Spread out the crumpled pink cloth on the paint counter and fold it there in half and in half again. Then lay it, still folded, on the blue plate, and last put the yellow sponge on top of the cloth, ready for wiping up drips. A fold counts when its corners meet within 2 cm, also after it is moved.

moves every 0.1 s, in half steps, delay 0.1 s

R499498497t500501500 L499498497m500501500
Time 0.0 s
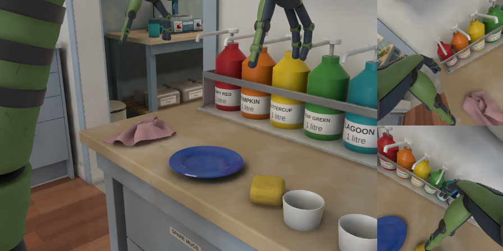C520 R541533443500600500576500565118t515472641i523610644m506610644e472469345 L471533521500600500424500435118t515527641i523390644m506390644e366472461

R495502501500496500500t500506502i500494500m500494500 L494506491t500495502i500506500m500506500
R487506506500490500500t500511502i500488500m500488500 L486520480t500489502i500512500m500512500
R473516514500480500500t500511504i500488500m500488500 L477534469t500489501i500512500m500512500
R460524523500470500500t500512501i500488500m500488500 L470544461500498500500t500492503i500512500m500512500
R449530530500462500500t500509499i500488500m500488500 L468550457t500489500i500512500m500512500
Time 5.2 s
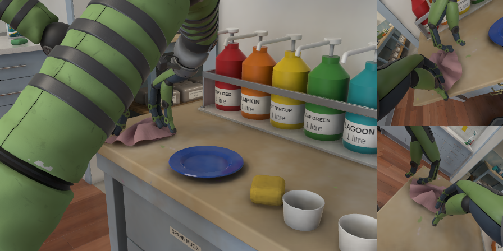C520 R485582489500600499438501578027t515520647i523562644m506562643e495494383 L449585487496600496434494425027t515480647i523438643m506437644e358471455

R490506505 L498510499
R490506505 L499510497
R490506505 L499512497
L499512497
L499512497
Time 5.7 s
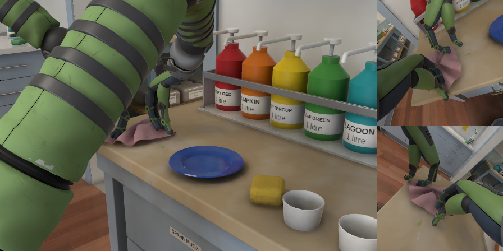C520 R484584491500600499438501578027t515520647i523562644m506562643e495495385 L449588487496600496434494425027t515480647i523438643m506437644e359471456

R498500499 L498512499
R499498497 L499498497
hold
Li501499501
hold
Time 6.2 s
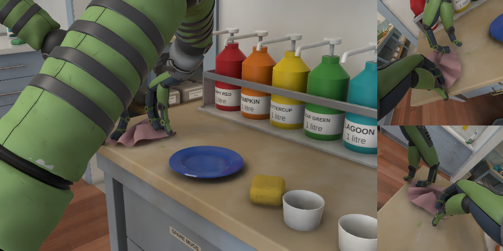C520 R483584491501600499438501578027t515520647i523562644m506562643e494495385 L449589487496600496434494425027t515480647i523438643m506438643e360471457

hold
Li500499501
hold
R500506500 L498500499
R500518500 L499502502
R500526500
R500526500t500501500i500498500 Lt500499500i500501500m500501500
R498518499t500505500i500495500m500496501 Lt500495500i500505500m500505500
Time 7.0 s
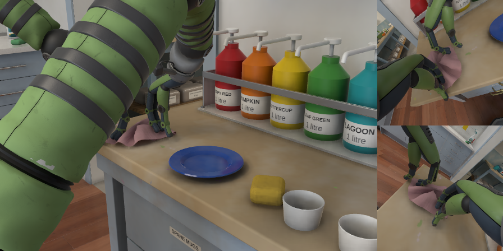C520 R483586491500600499438501578027t515520647i523562644m506562643e495496386 L449589487496600496434494425027t515480647i523439644m506438644e360471457

R497508501i500494500 L501500503i500505500m500505500
R496502502t500505500i500494500m500495500 L501500503t500495500i500505500m500505500
R495500504t500505500i500494500m500494500 L502500504t500495500i500505500m500505500
R495500504i500494500m500494500 L502500504t500495500i500505500m500505500
R493500503t500504500i500494500m500495500 L505500503t500496500i500505500m500505500
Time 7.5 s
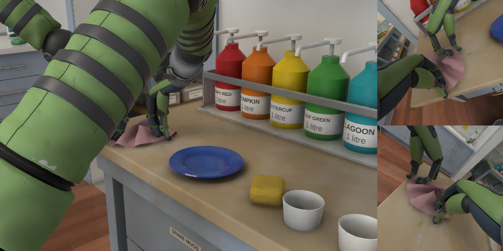C520 R483588492500600499438501578014t515526647i523554644m506556644e495497387 L449589488496600496434494425014t515474647i523446644m506445644e360471457

R493500503t500504500i500494500m500494500 L505500503t500496499i500505500m500505500
R495498504i500494500m500495500 L505500503t500496499i500505500m500505500
R495498504t500503499i500494499m500494499 L505500503t500495499i500505500m500505500
R495498504t500503499i500494499m500494499 L505498503t500495499i500505500m500505500
R495498504t500504499m500495500 L505498503t500495499i500505500m500505500
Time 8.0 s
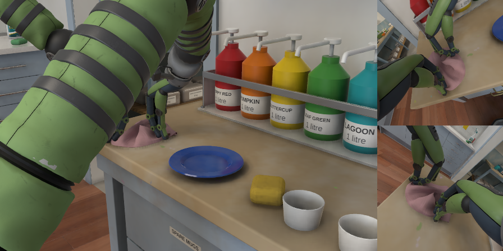C520 R482588493500600499438501578000t515531646i523545644m506547644e495498388 L450589489496600496434494425000t515468646i523454644m506453644e361471458

R495498504t500505499i500497500m500495500 L504500505t499500500i500505500m500505500
Rt500503500i499498499m500500499 Lt500497500i499502499m500501499
Rm500499499
Rt500503500i499497499 Lm500500499
hold
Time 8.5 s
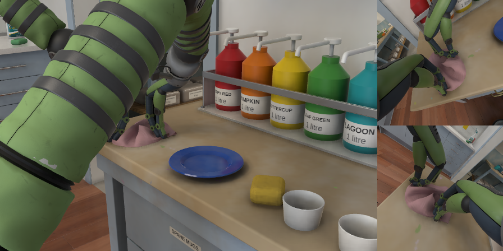C520 R481588494501600499438501578000t515532646i523542644m506545644e494498389 L451589490496600496434494425000t515468646i524457644m506455644e362471458

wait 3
R499486495501506498500 L498486499501502498500
R499474490500514500500 L496472500504504498500
R499456483500522500500 L492456502505506496500
R498446480502528501500 L488444500506506494500
R497438477502532501500 L487438502506506494500
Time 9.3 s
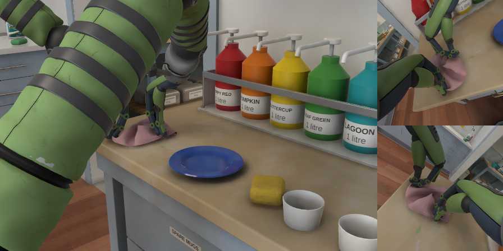C520 R481585493501600499443501582000t515532646i523542644m506544644e493495386 L451586490497600497433496426000t515468646i523456644m506455644e359471457

R496438476502532501500 L486436503505506496500
R493438477502532501500 L486438503504508498500
R491440476503534499500 L485438505501508498500
R489438472501538498500 L482436506501510498500
R483434466500540500500 L480434506501512498500
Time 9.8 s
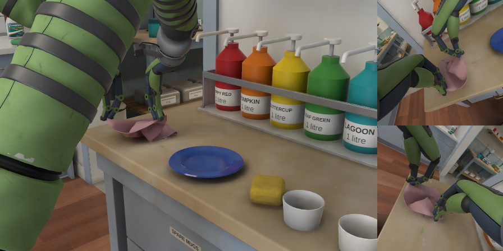C520 R481574489500600500462500592000t514532646i523542644m506544644e485485378 L448574491500600500429500430000t515468646i523456644m506455644e350470450

R478432463500542500500 L477432507500514500500
R477430460500544500500 L476432509500514500500
R474432458500546500500 L474432508500514500500
R469432455500546500500 L473434509500516500500
R464434455501546498500 L473434507500516500500
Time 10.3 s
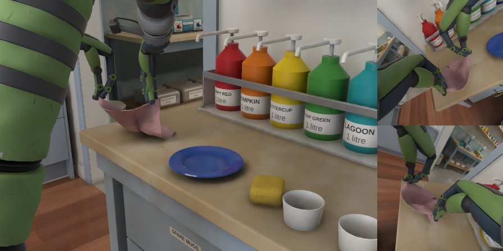C520 R477561482500600500490500599000t514532646i523542644m506544644e471475368 L444561493500600500423500436000t515468646i523456644m506455644e340471445

R462436455501546498500 L470436507500518500500
R457436455500546500500 L469438505500518500500i499502499
R455436454500546500500 L467438503500518500500
R449438453500546500500 L465438500500520500500
R444440449500546500500e424484449 L460440497500520500500
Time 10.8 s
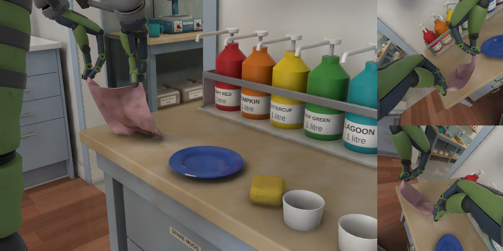C520 R469548474500600500521500598000t514532646i523542644m506544644e456468357 L438549495500600500416500445000t514468646i523456644m506455644e332474442

R441444450500544500500 L459444494500522500500
R444450454498540499500 L460450492500520500500
R454458460499532497500 L466460494500516500500
R465468469499526497500 L474470493500512500500
R478480479 L484480495500508500500
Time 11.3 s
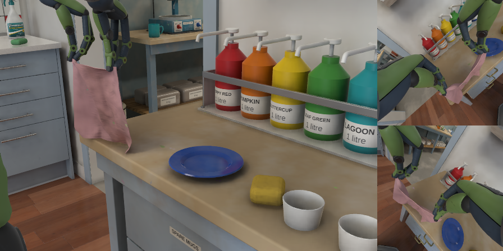C520 R458538465500600500548500588000t514532646i523542644m506544644e443466347 L430538495500600500410500457000t514468646i523456644m506455644e323477440

R488490488500508500500
hold
hold
hold
hold
